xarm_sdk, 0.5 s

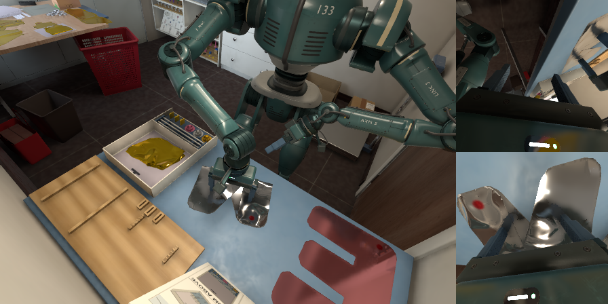R 471 7 793, 0 0 -100, 21 -98 0, 110. L 250 63 820, 35 -56 -75, 85 -15 51, 86. Base. Camera 820 120 1371, -63 -25 -74, -45 89 8
right.set_servo_cartesian([471.2, 7.2, 793.1, -180.0, -0.1, 11.9])
right.set_gripper_position(848)
left.set_servo_cartesian([250.1, 63.5, 819.6, 145.7, 25.0, 63.6])
left.set_gripper_position(661)
base.move(0.0, 0.0, 0.0)

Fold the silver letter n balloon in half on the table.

right.set_servo_cartesian([426.8, 11.1, 789.1, -179.7, 0.3, 37.1])
left.set_servo_cartesian([250.5, 63.5, 819.6, 145.7, 25.0, 63.6])
